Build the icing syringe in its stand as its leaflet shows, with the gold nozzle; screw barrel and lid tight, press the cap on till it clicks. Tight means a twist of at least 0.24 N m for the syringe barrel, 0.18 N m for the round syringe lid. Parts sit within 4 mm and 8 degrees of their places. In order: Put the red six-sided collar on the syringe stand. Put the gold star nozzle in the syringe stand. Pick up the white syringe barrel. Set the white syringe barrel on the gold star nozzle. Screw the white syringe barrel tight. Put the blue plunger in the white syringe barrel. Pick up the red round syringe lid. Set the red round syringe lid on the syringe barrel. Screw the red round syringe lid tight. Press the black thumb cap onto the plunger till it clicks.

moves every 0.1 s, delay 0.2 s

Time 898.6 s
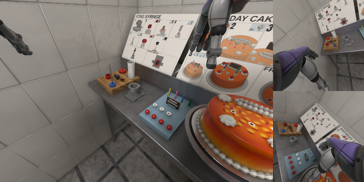C537 R538520310500600500519500598096t515488623i521606624m504606625r487607622e597506262 L413525317500600500481500402096t515512623i521394624m504394625r487393622e376525247 E511537

hold
R500497500 L500497500
R500490499e498496502 L500490499e500489497
R500482499e496491503 L500482499e500480495
R500478499e496487503 L500478499501500500500e500475494
R500477500501500500500e496484501 L500478500e500473494
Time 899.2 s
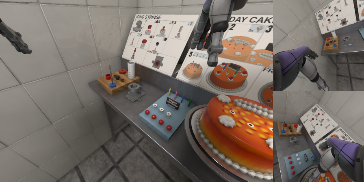C537 R538518310500600500519500598096t515488623i521606624m504606625r487607622e596506263 L413523318500600500481500402096t515512623i521394624m504394625r487393622e376523247 E511537

R500480500e497483500 L500479500e500474494
R500481500e498483499 L500482500e500476495
R500481500e497482499 L500480500e500475495
R500480500e497482499 L500480501e500474495
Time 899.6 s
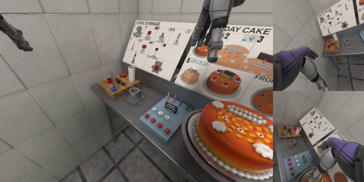C537 R538518312500600501519499598096t515488623i521606624m504606625r487607622e595509265 L414523319500600501481501402096t515512623i521394624m504394625r487393622e377522246 E511537

R500484501499500500500e498484500 L500483501e500477496
R500491502e500489500 L500490501499500500500e499484497
Le499493498
hold
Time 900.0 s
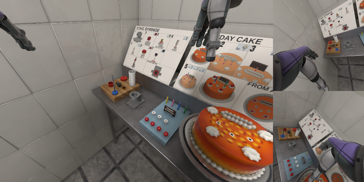C537 R539518314500600500519500598096t515488623i521606624m504606625r487607622e595510267 L414523321500600501481501402096t515512623i521394624m504394625r487393622e377519246 E511537

L500500500
hold
hold
B500501498
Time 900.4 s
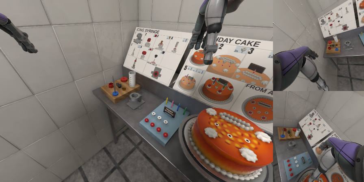C537 R539520314500600500519500598096t515488623i521606624m504606625r487607622e595510267 L414525322500600500481500402096t515512623i521394624m504394625r487393622e377519246 E511537

B501504489
B503508476
B505512462
B507516450
B509519441
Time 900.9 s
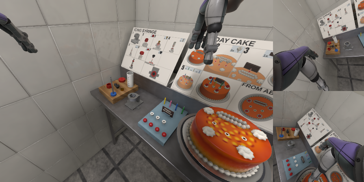C537 R539520314500600500519500598096t515488623i521606624m504606625r487607622e595510267 L414524322500600500481500402096t515512623i521394624m504394625r487393622e377519246 E511537

B510522433
B511523427
B511524424
B511524424
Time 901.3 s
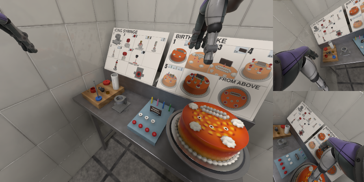C537 R539520314500600500519500598096t515488623i521606624m504606625r487607622e595510267 L414525322500600500481500402096t515512623i521394624m504394625r487393622e377519246 E511537

B510523428
B510522432
B509519439
B507516450
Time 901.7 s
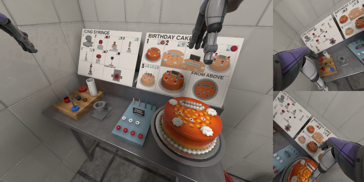C537 R539520314500600500519500598096t515488623i521606624m504606625r487607622e595510267 L414525322500600500481500402096t515512623i521394624m504394625r487393622e377518246 E511537

B505512461
B503508474
B501504487
hold
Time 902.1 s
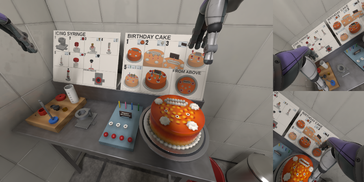C537 R539520314500600500519500598096t515488623i521606624m504606625r487607622e595510267 L414525322500600500481500402096t515512623i521394624m504394625r487393622e377518246 E511537

hold
hold
hold
hold
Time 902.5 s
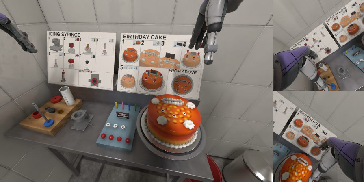C537 R539520314500600500519500598096t515488623i521606624m504606625r487607622e595510267 L414525322500600500481500402096t515512623i521394624m504394625r487393622e377519246 E511537

E511500
E537499
E571498
E603497
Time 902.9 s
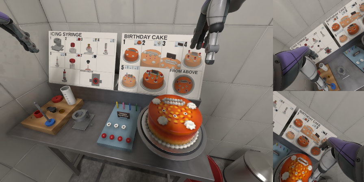C537 R541520313500600500521500598096t515488623i521606624m504606625r487607622e596510265 L416525324500600500479500402096t515512623i521394624m504394625r487393622e377519249 E512537

E623497
E628497
E616497
E588498
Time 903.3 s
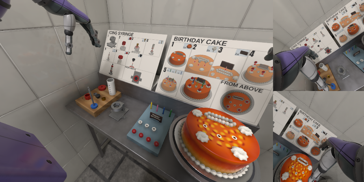C537 R573520289500600500559500580096t515488623i521606624m504606625r487607622e603510222 L463525350500600500441500420096t515512623i521394624m504394625r487393622e397519297 E536536

hold
hold
hold
hold
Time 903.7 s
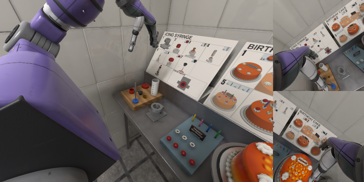C536 R590520258500600500584500554096t515488623i521606624m504606625r487607622e594510185 L510525355500600500416500446096t515512623i521394624m504394625r487393622e430519330 E558535

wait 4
Lr500504501
Li501500500m501500500r500524499
Li502500500m502500500r501558481
Lr502560455
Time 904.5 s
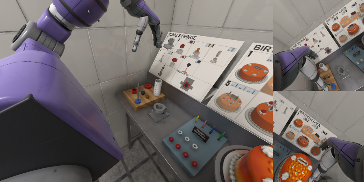C536 R590520258500600500585500553096t515488623i521606624m504606625r487607622e594510185 L511525354500600500415500447096t515512623i521394624m504394625r487396622e430519330 E558535

Li502500500r503539450
hold
Lr501500485
Lr500499494
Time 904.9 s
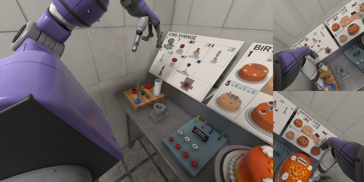C536 R590520258500600500585500553096t515488623i521606624m504606625r487607622e594510185 L511525354500600500415500447096t515512623i523395624m506394625r489459582e430519330 E558535

L499502502500498500500t500496501i500507501m500504500
L497509507500492500500t500491501i500512501m500509500
L495517514500484500500t500489501i500514501m500512500
L492524522500476500500t500487500i500512500m500512500
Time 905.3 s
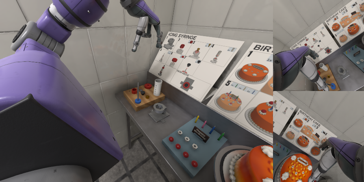C536 R590520258500600500585500553096t515488623i521606624m504606625r487607622e594510185 L511525355500600500416500446096t515511623i524396625m506395625r490460567e430520330 E558535

L490528526500471500500t500488500i500511500m500512500
L489532528500469500500t500487500i500510500m500512500
L488534529500468501500t500493500i500504500m500510500
L488535529500467501500t500495500i500503500m500505500
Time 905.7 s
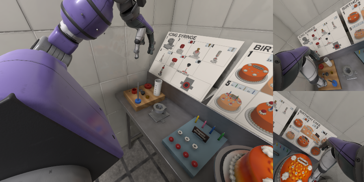C536 R590520258500600500585500553096t515488623i521606624m504606625r487607622e594510185 L507536365501600499441500419066t515495624i524415626m506411625r490460567e433534334 E558535

L488534528501467501500t500496500i500503500r500500499
L488535528501467501500t500501500i500501500
L489533527501468501500t500497500i500502500m500502500e494470497
L491530523500468501500t500499500i500499500m500501500e497444495
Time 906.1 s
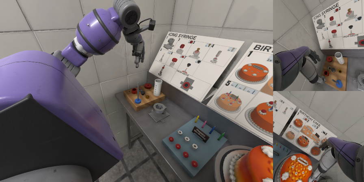C536 R590520258500600500585500553096t515488623i521606624m504606625r487607622e594510185 L503549375501600499480499402054t515488624i524419626m506418625r490460566e435539334 E558535

L493528519500470500500e509442497
L495529517501474500500e516464501
L496535515501481500500e516486504
L496543514
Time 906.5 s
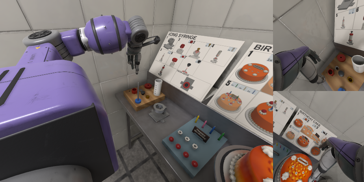C536 R590520258500600500585500553096t515488623i521606624m504606625r487607622e594510185 L499563386500600499527499404052t515486624i524420626m506420625r490460566e435520333 E558535

L497544512
L498537507
L500526503
L500512501
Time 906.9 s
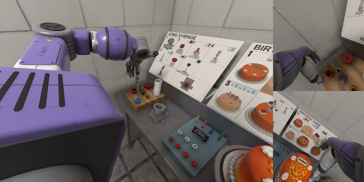C536 R590520258500600500585500553096t515488623i521606624m504606625r487607622e594510185 L497580391500600500543500410052t515486624i524419626m506420625r490460566e441519335 E558535

L500503500
L500500499500499500500
hold
L500499500500500500500
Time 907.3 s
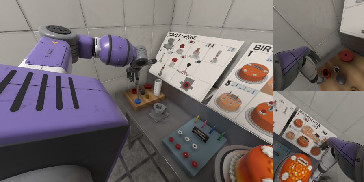C536 R590520258500600500585500553096t515488623i521606624m504606625r487607622e594510185 L497587392500600500542500409052t515486624i524419626m506420625r490460566e442520336 E558535

hold
hold
L500509500
L501518500
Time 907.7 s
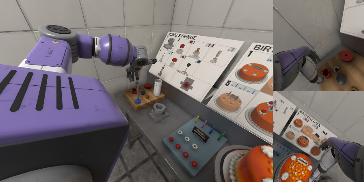C536 R590520258500600500585500553096t515488623i521606624m504606625r487607622e594510185 L497587392500600500543500410052t515486624i524419626m506420625r490460566e442520336 E558535

L501525500
L501526500
L500523500
L499517500
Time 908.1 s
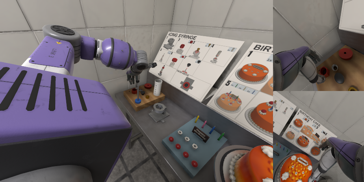C536 R590520258500600500585500553096t515488623i521606624m504606625r487607622e594510185 L497593392500600500543500410052t515486624i524419626m506420625r490460566e444520337 E558535

L499510500
hold
hold
hold
